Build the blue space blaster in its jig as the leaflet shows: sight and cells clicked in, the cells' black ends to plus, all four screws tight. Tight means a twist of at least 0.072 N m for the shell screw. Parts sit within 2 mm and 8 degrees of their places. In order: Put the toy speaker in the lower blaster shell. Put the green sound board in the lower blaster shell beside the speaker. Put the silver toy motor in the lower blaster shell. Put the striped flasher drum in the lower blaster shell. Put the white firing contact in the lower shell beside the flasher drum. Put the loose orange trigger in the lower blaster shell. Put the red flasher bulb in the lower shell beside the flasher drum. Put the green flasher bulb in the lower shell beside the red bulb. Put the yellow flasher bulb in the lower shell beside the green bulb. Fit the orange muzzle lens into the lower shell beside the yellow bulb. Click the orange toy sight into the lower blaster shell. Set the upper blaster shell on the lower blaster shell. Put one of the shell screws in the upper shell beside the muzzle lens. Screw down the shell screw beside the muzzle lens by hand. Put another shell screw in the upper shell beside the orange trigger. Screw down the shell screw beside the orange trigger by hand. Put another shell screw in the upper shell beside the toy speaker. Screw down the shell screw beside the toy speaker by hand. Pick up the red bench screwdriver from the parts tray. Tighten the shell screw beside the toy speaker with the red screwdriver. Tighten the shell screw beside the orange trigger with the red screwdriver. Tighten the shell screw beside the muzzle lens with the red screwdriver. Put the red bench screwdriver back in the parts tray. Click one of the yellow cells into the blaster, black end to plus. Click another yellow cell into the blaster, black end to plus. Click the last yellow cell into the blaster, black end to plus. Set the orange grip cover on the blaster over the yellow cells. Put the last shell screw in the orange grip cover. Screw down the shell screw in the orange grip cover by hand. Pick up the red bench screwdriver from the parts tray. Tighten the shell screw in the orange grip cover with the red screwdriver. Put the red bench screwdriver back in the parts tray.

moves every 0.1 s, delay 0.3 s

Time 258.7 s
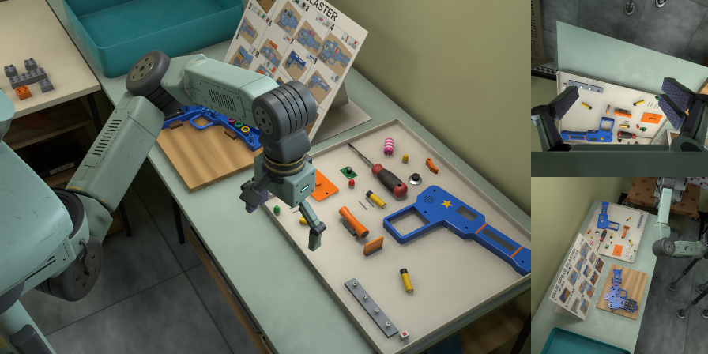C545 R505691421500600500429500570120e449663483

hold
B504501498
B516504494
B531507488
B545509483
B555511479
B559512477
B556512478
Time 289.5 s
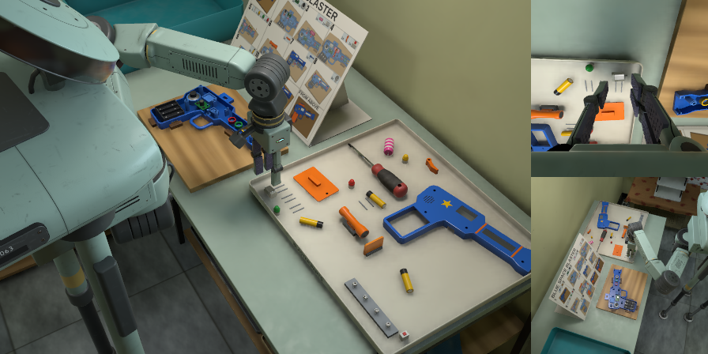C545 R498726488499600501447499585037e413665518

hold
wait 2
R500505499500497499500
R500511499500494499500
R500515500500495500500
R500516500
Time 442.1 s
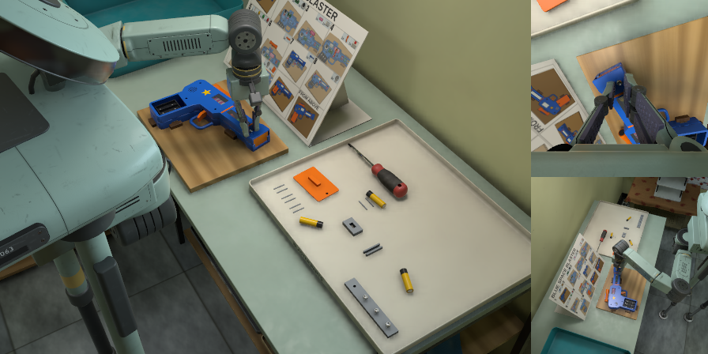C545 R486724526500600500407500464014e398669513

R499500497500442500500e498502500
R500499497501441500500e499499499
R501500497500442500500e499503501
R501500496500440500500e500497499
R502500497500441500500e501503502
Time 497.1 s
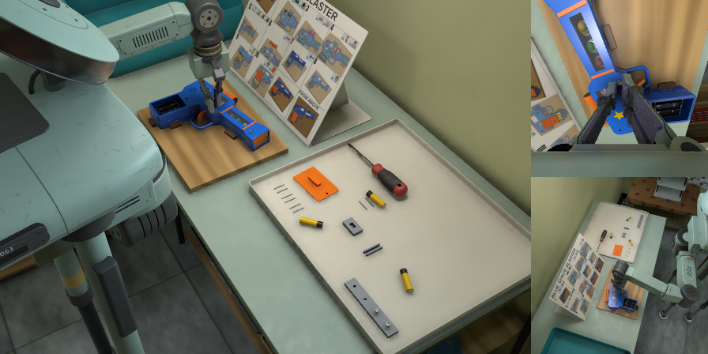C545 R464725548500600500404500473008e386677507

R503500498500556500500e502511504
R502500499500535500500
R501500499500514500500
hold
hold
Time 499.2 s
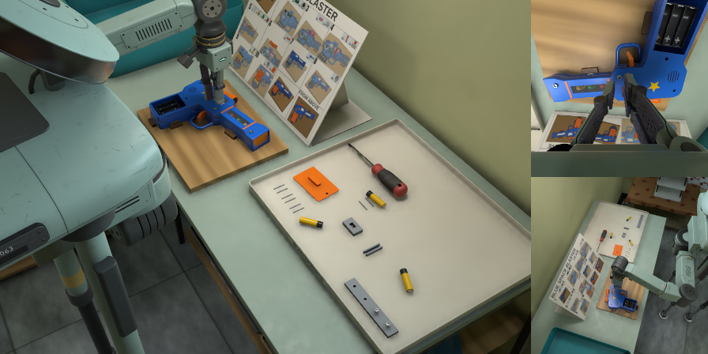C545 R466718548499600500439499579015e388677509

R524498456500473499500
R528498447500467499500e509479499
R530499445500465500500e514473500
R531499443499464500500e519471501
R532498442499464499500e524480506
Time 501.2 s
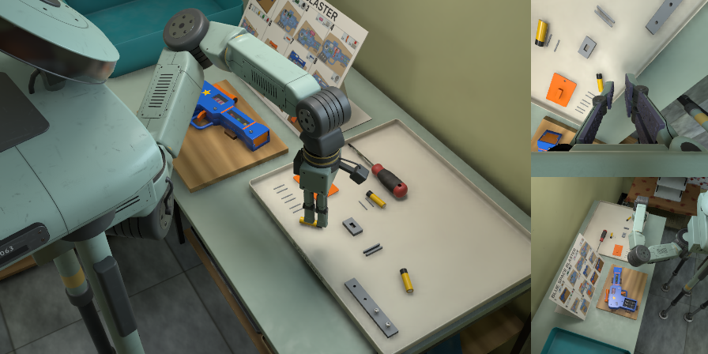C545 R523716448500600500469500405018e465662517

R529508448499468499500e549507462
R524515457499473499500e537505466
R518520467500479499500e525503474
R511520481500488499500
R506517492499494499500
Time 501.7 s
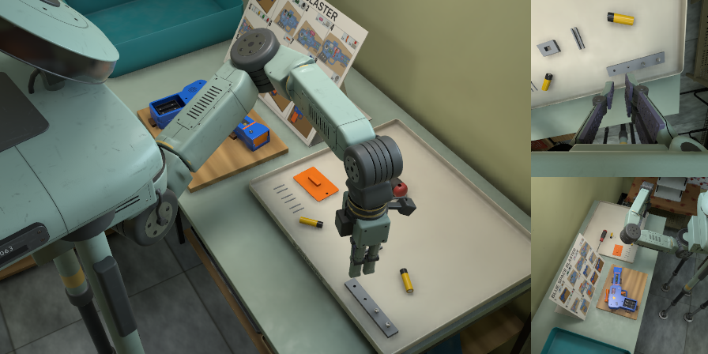C545 R538717422500600501525501403018e498663498

R502510498
R501503500
hold
hold
hold
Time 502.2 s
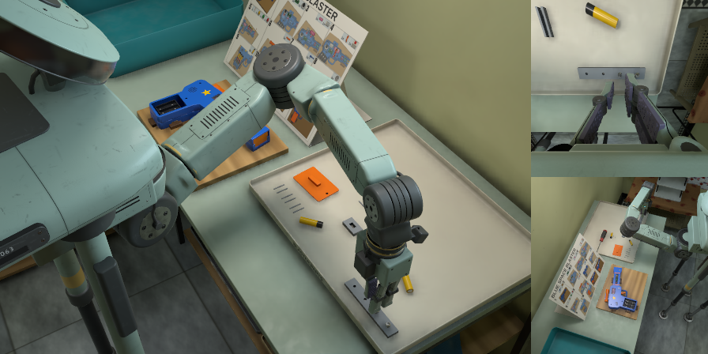C545 R545726410500600500550500413018e506665491

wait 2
R500506500
R500512500
R500515500
R500515500
R500514500
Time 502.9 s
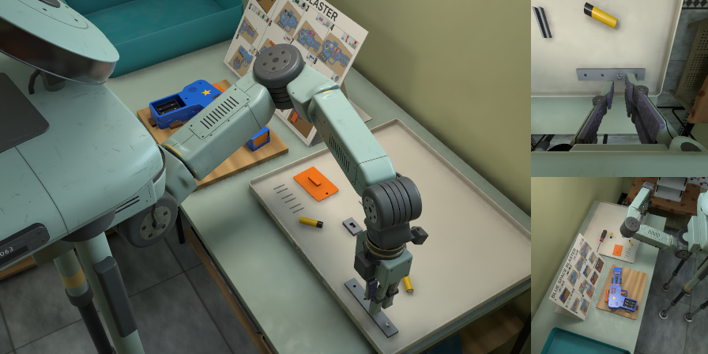C545 R545727410501600500550500413018e506666491

R500512500
R500508500
R500505500
hold
hold
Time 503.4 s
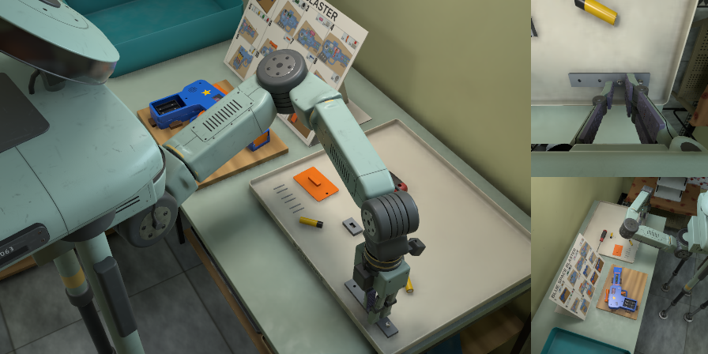C545 R545734410500600500550500413018e507669491

R500500500500500500482
hold
hold
hold
hold
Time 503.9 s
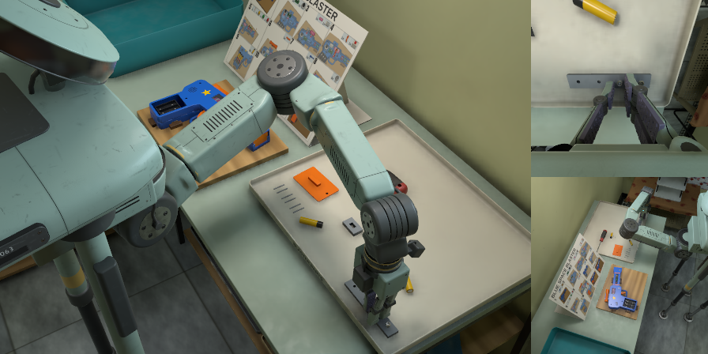C545 R545735410501600500550500413013e507670491

hold
hold
hold
R500495500
R500488500
R500481500
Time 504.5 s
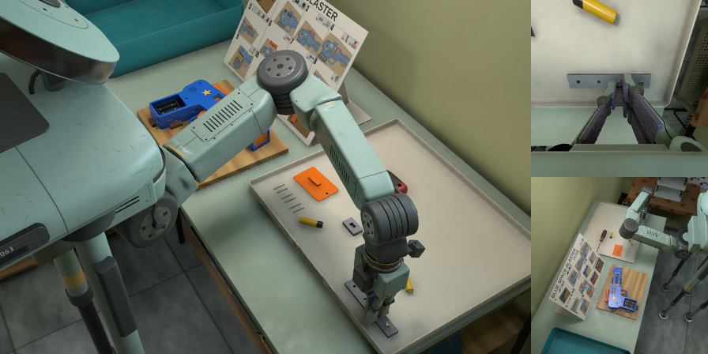C545 R545736410501600500550500413008e507670491

R500477500
R500480500
R500487500
R500494501
hold
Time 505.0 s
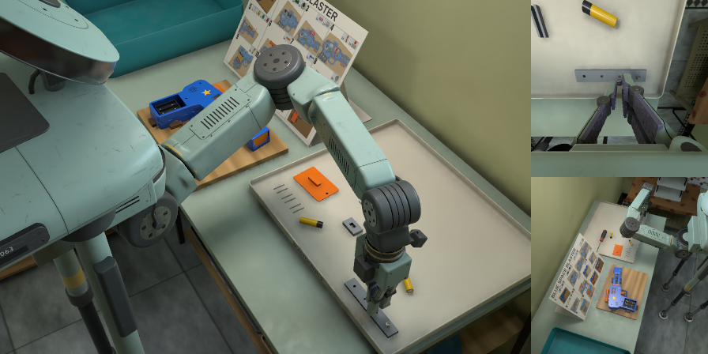C545 R545727410501600500550499413008e506666491

hold
hold
R499491502500499500500
R497480506500496500500
R489473521500489500500e485497516
R481473537500481500500e474504530
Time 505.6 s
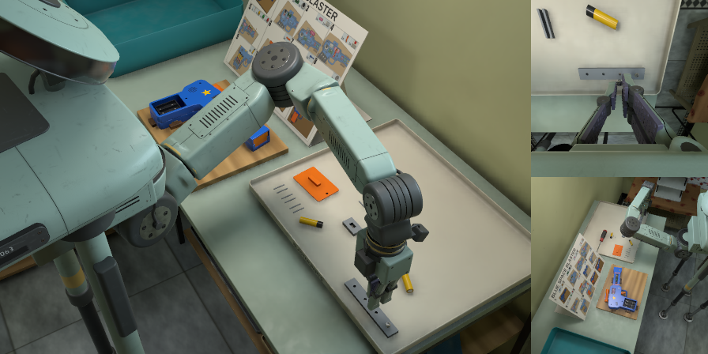C545 R545725410501600500550500413008e505665491

R474481551500475501500e460503540
R471491556500472501500e450498540
R469496559501470501500e442497539
R469499559501470501500
R469501559500470501500
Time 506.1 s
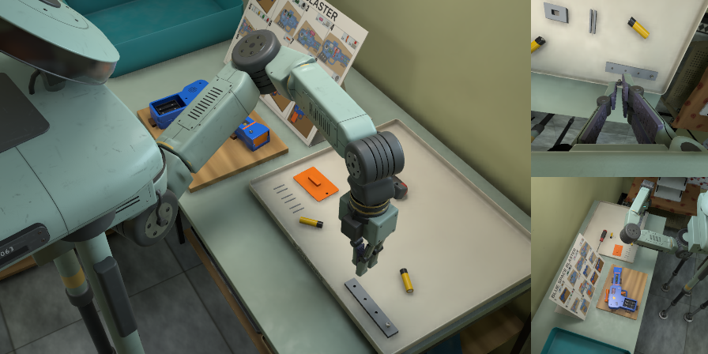C545 R539714421502600499566499425008e493663502

R469501559500470501500
R469500559500470501500e431505518
R469500560500469501500e430507513
R469501560501469501500e429500504
R469501560501469501500e430498497
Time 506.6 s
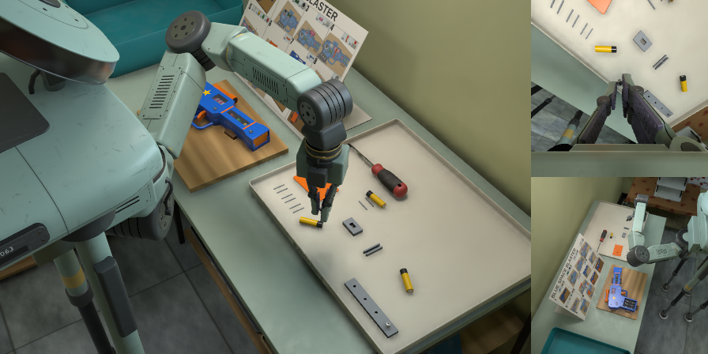C545 R521713454501600500597499475008e459663519

R469500560501470501500
R469500559500470501500
R469500561500469501500
R469500559501470500500e454506486
R469500560501470500500
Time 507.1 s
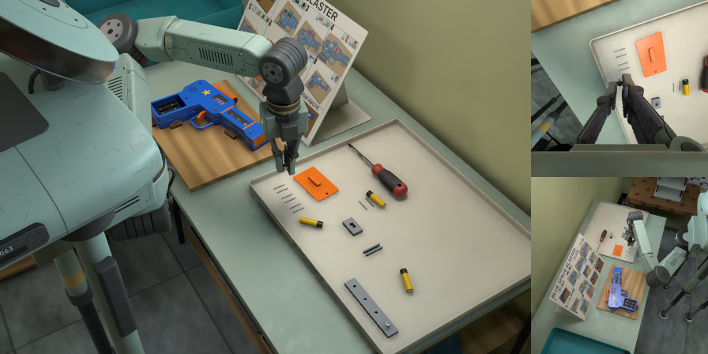C545 R504712485501600500596499529008e422666520

R470501559501470501500
R469501560501469501500
R469500559501470500500
R469500559501470500500e484502491
R470500559501471501500
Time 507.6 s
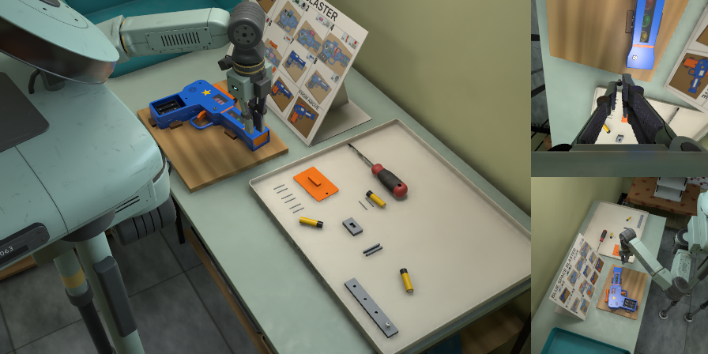C545 R489712513500600500570500572008e398668513

R470501559501470501500
R470500559501470500500
R471501557501471500500
R472503555501472500500
R478507545501477500500
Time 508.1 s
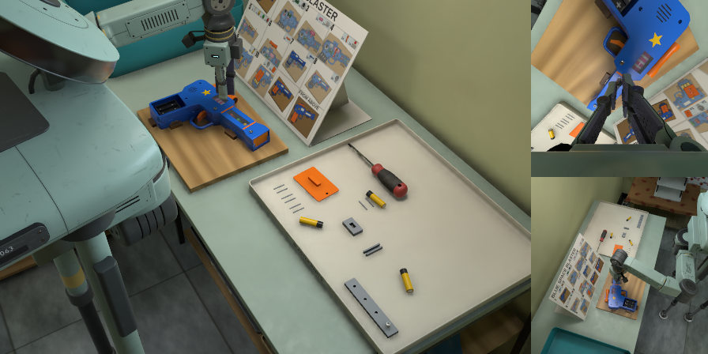C545 R470713547500600499516501599008e391668508

R484511533502484501500
R491515520501491501500
R497515509501496500500e499511503
R500511503
hold
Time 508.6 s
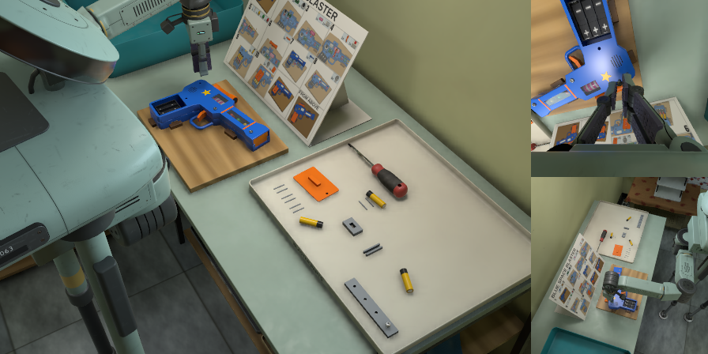C545 R456715571500600499472500596008e393668509

hold
hold
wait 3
R500503500
R500506500
R500506500
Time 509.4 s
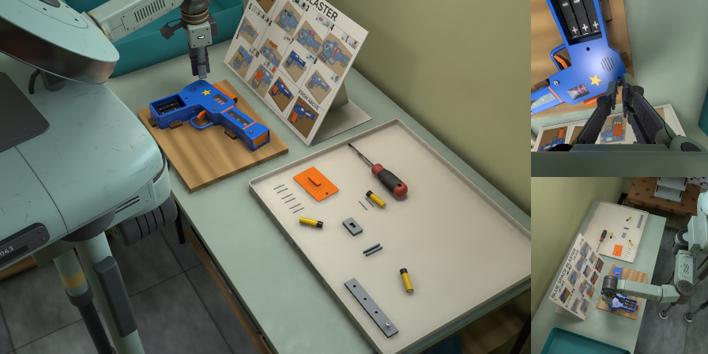C545 R456719574500600500469500595008e393671510

R500505500
R501503500
R501502500
hold
R500501500
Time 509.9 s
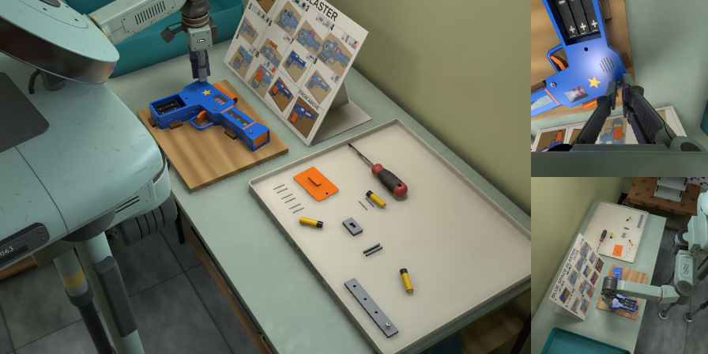C545 R456722574500600500469500595008e392672510

hold
R499501500
hold
R500500499
hold
R501501500
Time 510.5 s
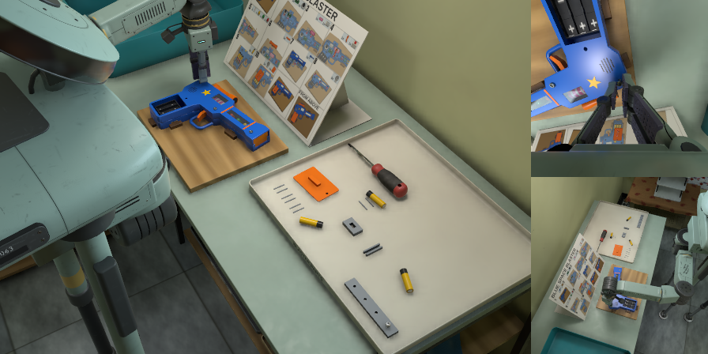C545 R456722574500600500469500595008e392673510

R500502501
R500503501
hold
hold
hold
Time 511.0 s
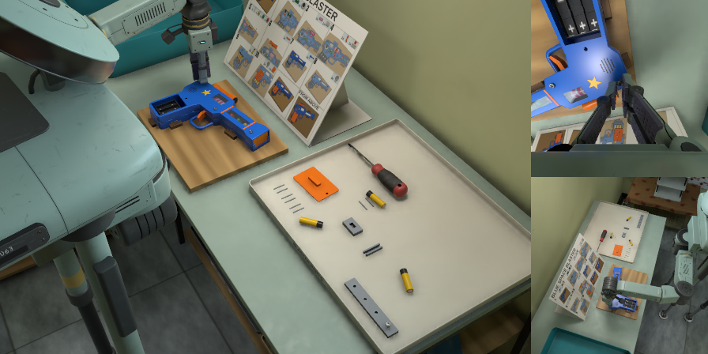C545 R456723574500600500469500595008e392673510

R500502500
R500503500
R500503500500502500500
R501503500500507499500
R501502498500526499500
R501502497500547499500
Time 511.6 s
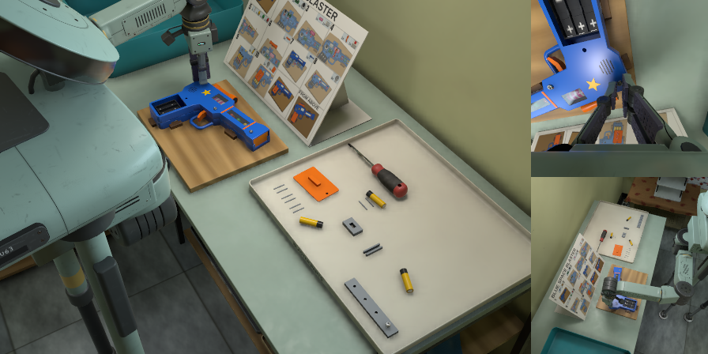C545 R455724574499600500469500595008e392673511

R500502497500557500500
R500502497500560500500
R499502497500559500500
R498502498499560500500
R498502498499561500500
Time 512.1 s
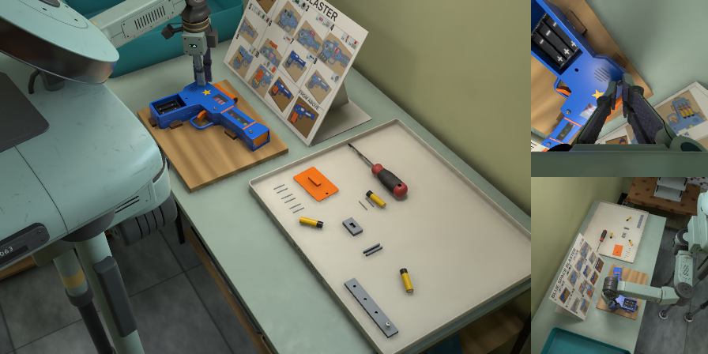C545 R455724573500600500515500599008e391675511

R498502499500559500500
R498502500500559500500
R498502500500559500500e499498499
R498502501500559500500
R498502502500561500500
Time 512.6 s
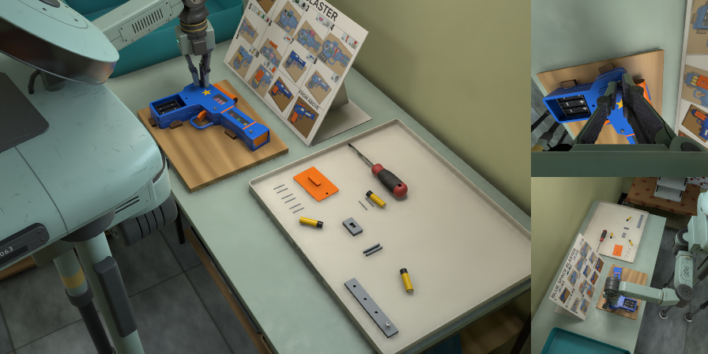C545 R454724572500600500594500534008e390679510

R498502503499560500500
R499502503500560500500
R500502503500560500500e501500501
R500502503500559500500e502492500
R501502504500560500500
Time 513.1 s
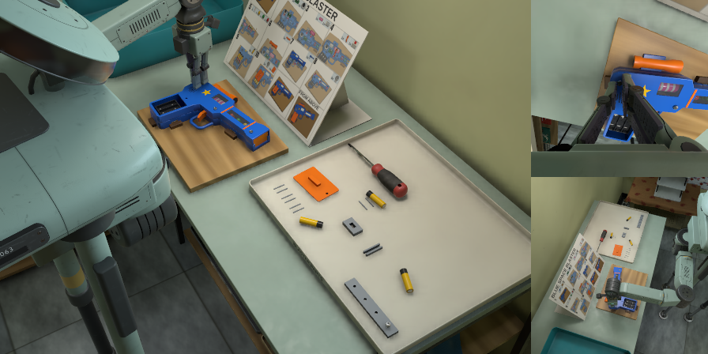C545 R452724572500600500567500426008e389680510

R502502503500559500500
R503502503500559500500
R503502503500560500500
R504502502500560500500
R504502502500560500500e503491500
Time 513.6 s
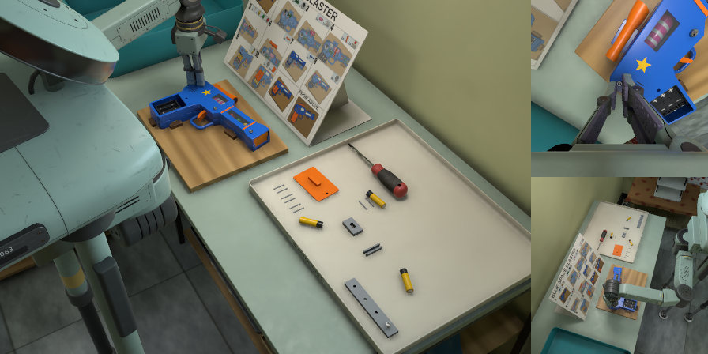C545 R452724574500600500467500406008e390680511

R504502501500559500500
R504502500500559500500
R504502499500559500500
R504502499500556500500
R503502499500536500500
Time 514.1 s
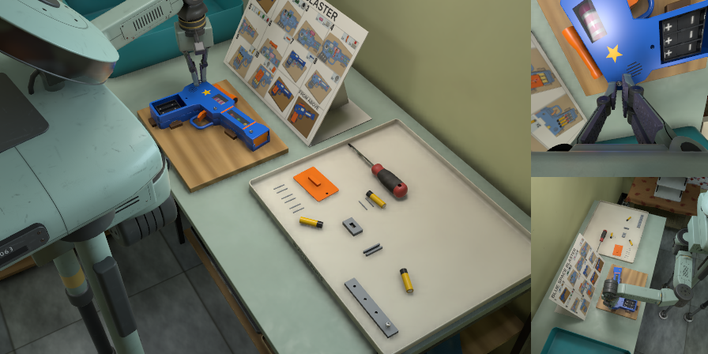C545 R454724575500600500401500485008e391679511

hold
hold
hold
R501501500500499500514
R501500500500494500506
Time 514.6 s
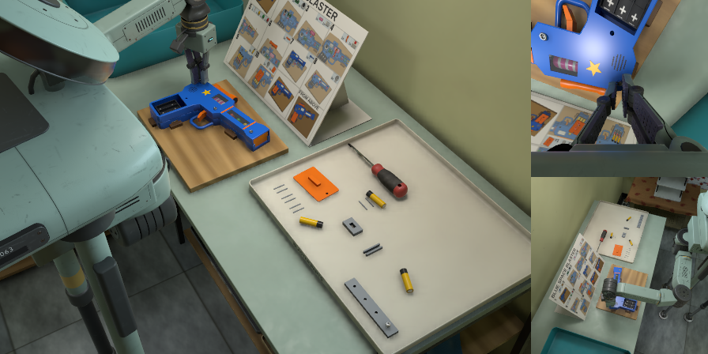C545 R455724575500600500417500556008e392681512

R499500500500475500500
R497500501500454500500
R496500501500443500500
R497500501500440500500
R497500500500441500500
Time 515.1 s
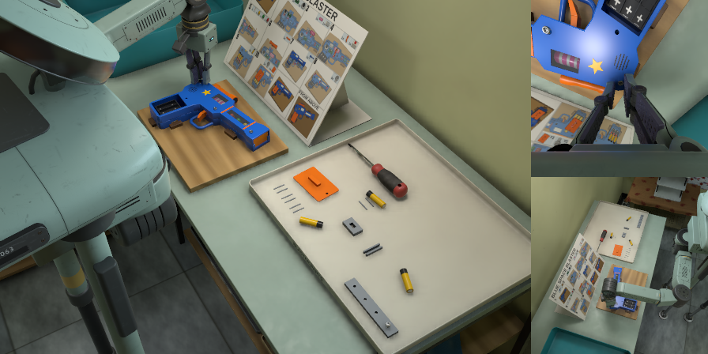C545 R455724575500600500410500543014e392680512

R497500498500441500500
R497500497500441500500
R497500498501441500500
R498500497501442500500
R499500496500440500500
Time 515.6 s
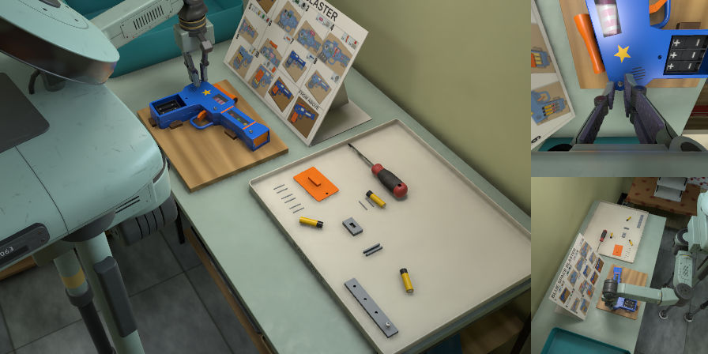C545 R453724575500600500418499442014e391677511

R500499497500440499500
R500500497500442500500
R501500497500441500500
R502500497500441500500
R502500498500440500500
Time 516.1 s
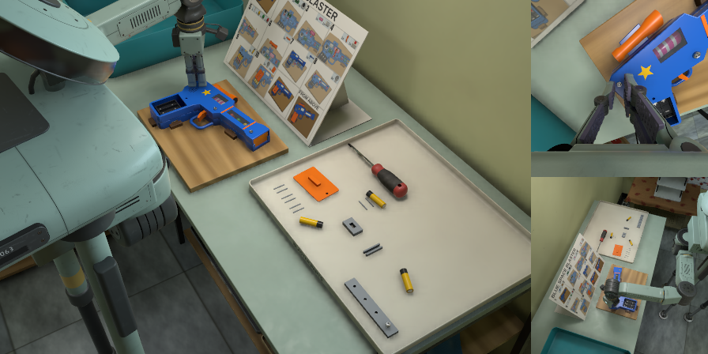C545 R452724573500600500512500401014e390672509

R503500498500440500500
R504500499500441500500
R504500499501441500500e501498500
R503500500501441500500e501501501
R503500501500442500500
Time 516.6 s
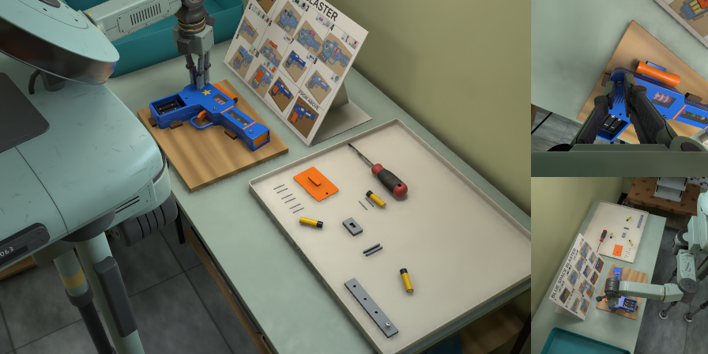C545 R453724572500600500593500464014e391666507

R503500502500441500500e503502503
R502500502500441500500
R502500503500440499500e502499501
R501499503500445500486e501504502
R501500502500461500500
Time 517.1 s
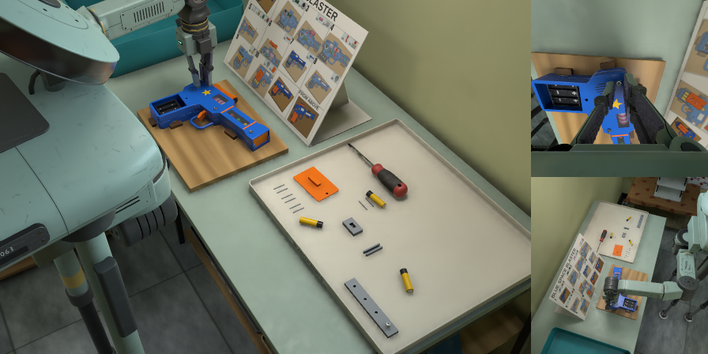C545 R455724572499600500583501555014e392665507

R500501501500483500500
R500501500500498500500
R500501500500509500500
R500501498500529500500
R499501498500548500500
